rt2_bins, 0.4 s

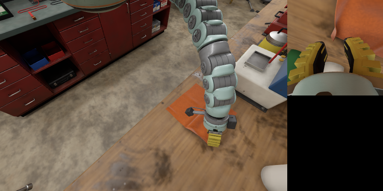R 462 -516 49, 21 -41 -89, 34 88 -33, 32. Camera 202 -629 522, -1 52 -85, 100 2 0

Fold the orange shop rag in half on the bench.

0 127 124 124 148 102 81 167
